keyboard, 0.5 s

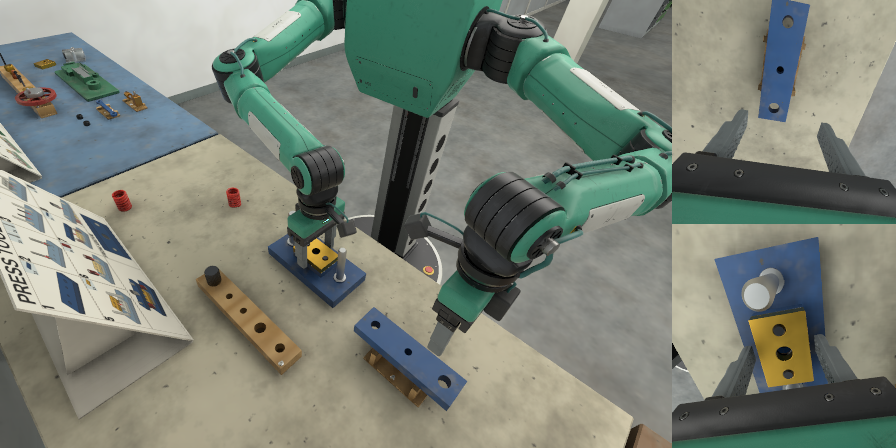R -10 581 511, 0 100 0, -69 0 -72, 68. L 192 453 271, -1 100 0, 69 1 72, 80. Camera 631, 4 70 72, 100 -6 0

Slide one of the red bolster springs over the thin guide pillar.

R> r26
